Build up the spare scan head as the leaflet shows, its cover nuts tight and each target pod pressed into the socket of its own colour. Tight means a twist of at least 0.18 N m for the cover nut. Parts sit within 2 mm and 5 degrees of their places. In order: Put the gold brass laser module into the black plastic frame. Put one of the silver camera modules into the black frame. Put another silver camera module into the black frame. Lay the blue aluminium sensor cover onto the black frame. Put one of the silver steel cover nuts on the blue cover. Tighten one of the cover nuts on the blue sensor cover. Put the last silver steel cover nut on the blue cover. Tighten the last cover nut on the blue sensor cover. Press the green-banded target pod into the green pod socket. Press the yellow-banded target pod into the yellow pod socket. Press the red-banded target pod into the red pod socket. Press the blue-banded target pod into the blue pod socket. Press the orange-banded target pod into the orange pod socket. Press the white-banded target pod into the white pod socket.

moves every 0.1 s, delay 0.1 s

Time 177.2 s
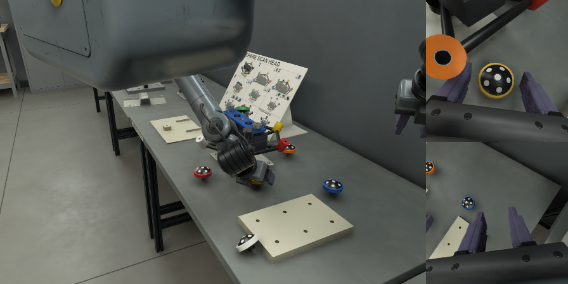C525 R605566410522582553592500462036e604491301 L534622458537565567587500451078e468529474

L500500500500500500460
L500500500500500500460
L500500500500500500460
hold
L500500500500500500460
L500500500500500500460
L500500500500500500490
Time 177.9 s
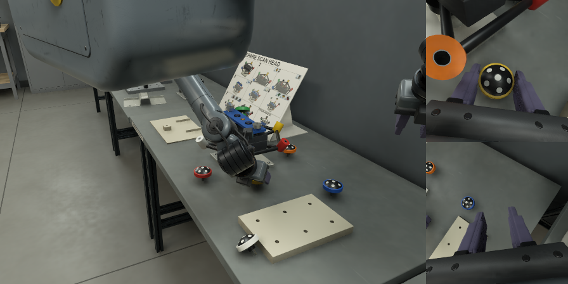C525 R605566410522582553592500462036e604491301 L534623458537565566587500451052e468529474

L500500500500500500490
L499499499500500500490
L497493495
L495487491
L494485488
L494487488
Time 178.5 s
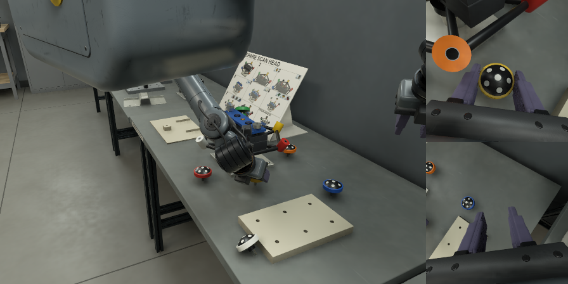C525 R605566410522582553592500462036e604491301 L532619455537565566587500451052e467528474

L496493493
L499498498
hold
hold
L495491491
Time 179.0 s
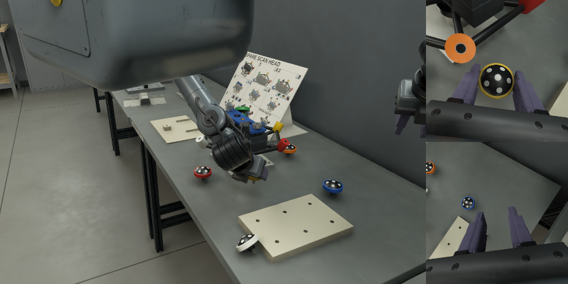C525 R605566410522582553592500462036e604491301 L531616452537565566587500451052e467528475

L491481483
L490469483
L493459488500500501500
L499454499499501502500
L505454510498501503500e469499508
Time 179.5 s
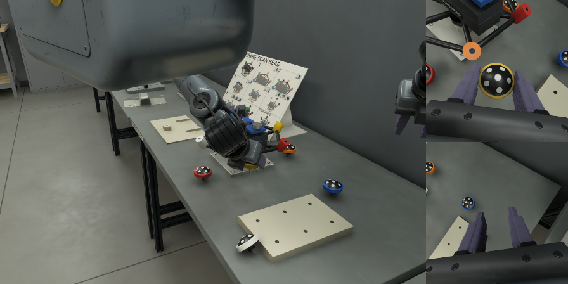C525 R605566410522582553592500462036e604491301 L527600445537566565587501450052e462527477

L512458520498501504500
L516463527498502505500
L520474533497503505500
L522485539496504506500
L524493543496504507500
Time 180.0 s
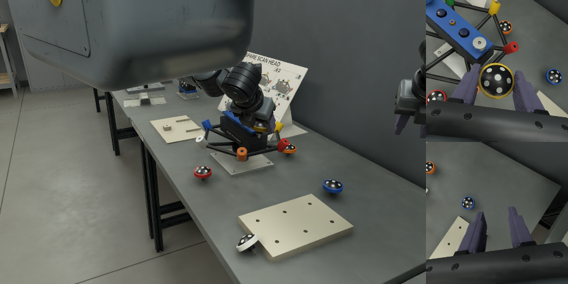C525 R605566410522582553592500462036e604491301 L535581459533573560585506447052e443533476

L525499544496504507500
L525501545497503507500
L524502545496503507500
L525502545496504507500
L524503544496504508500
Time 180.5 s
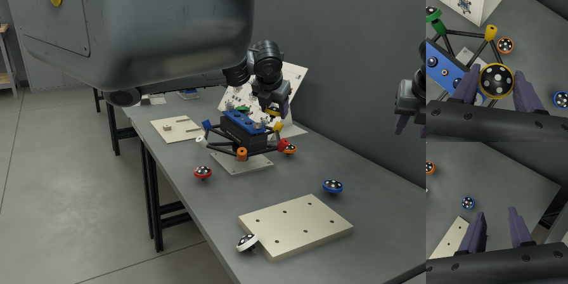C525 R605566410522582553592500462036e604491301 L549581483525582551579513441052e444552455

L525501545496504508500
L525502544495504507500
L525508541495503507500
L523514539495503507500
L518518531497503506500
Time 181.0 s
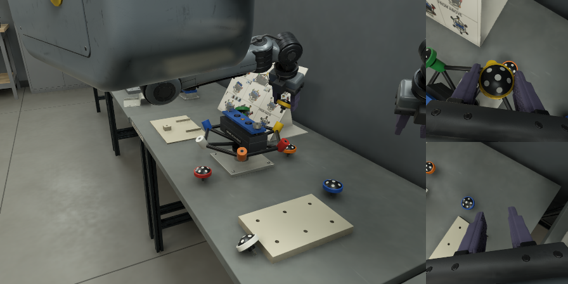C525 R605566410522582553592500462036e604491301 L562584506515589543573519434052e467549451

L511521521498503504500
L502522509e508495501
L496520501
L495513497500500500500
L498505499
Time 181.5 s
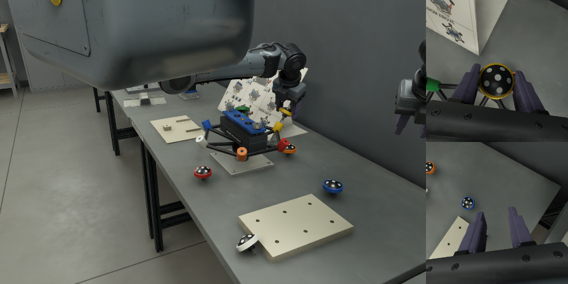C525 R605566410522582553592500462036e604491301 L564594514512591539570521431052e476543454

hold
hold
L498503499
L497505499
L496506499
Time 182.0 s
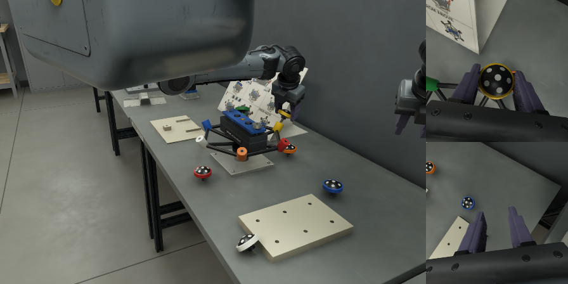C525 R605566410522582553592500462036e604491301 L564596514512591539570521432052e476543454

L497505499
hold
hold
hold
L496507498
L494510497499500501500
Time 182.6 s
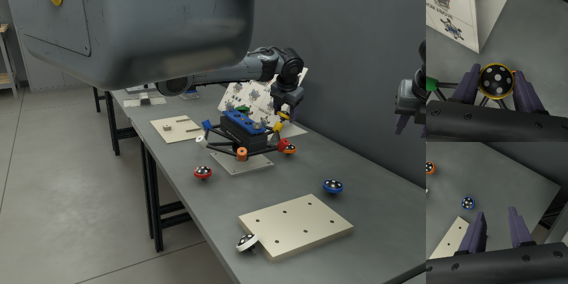C525 R605566410522582553592500462036e604491301 L563597514512591540570520432052e474544454

L493513496
L492513495498499502500
L492513495
L493512495
L496506497499500501500
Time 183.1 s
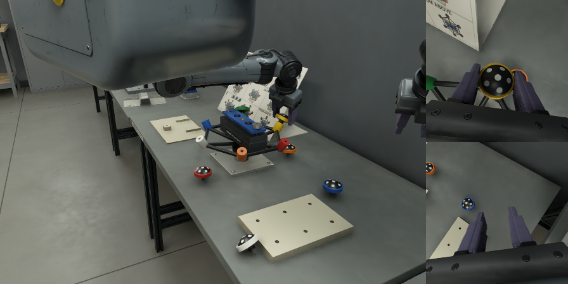C525 R605566410522582553592500462036e604491301 L562599513512591539570520432052e473545453

L497504498499500501500
L499502499500500501500
L500500500500501500500
hold
L500499500500500500500
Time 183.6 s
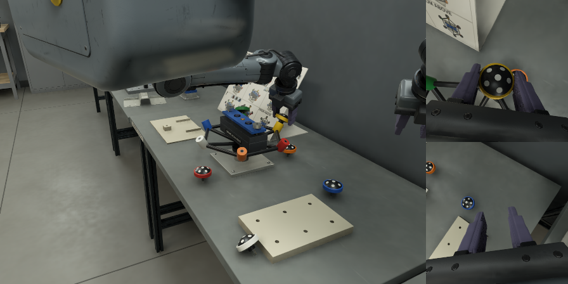C525 R605566410522582553592500462036e604491301 L562599513512591539570520431052e473545453

hold
hold
L500500500500500500518
hold
hold
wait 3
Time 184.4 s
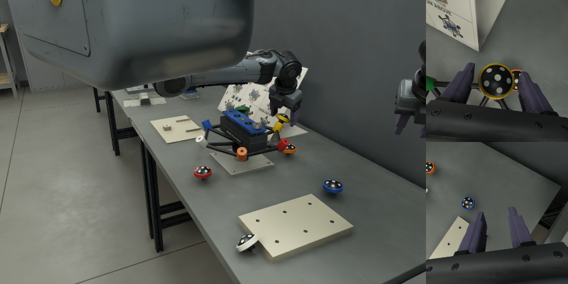C525 R605566410522582553592500462036e604491301 L562599513512591540570520431070e473545453

L498494498
L495483496
L490472493500500499500
L485464490500500498500
L479462485500499497500
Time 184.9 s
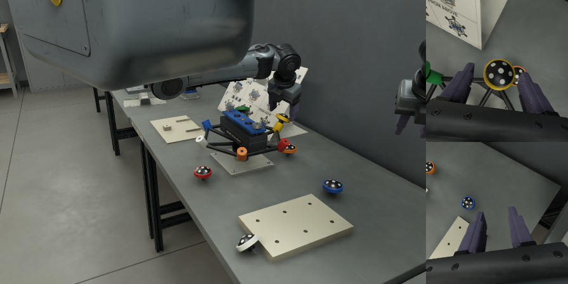C525 R605566410522582553592500462036e604491301 L560591511513591540570520431070e470547453

L474464481500499497500
L469471478500499497508
L466478475500500497500
L463486473500500496500e470519472
L461493471500499496500e465517470
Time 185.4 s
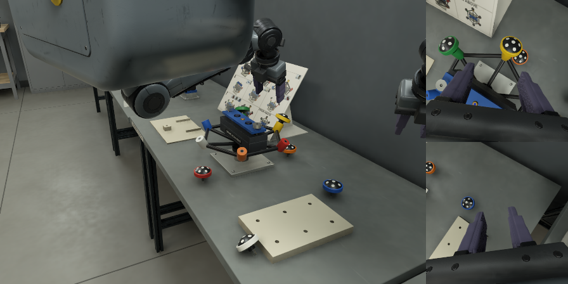C525 R605566410522582553592500462036e604491301 L545574501519590540572516432070e459556442

L460497471499499496500e463514469
L461499471499499496500e461511467
L460501471500499496500e460508464
L460501471500499496500e459504462
L461504471500499496500
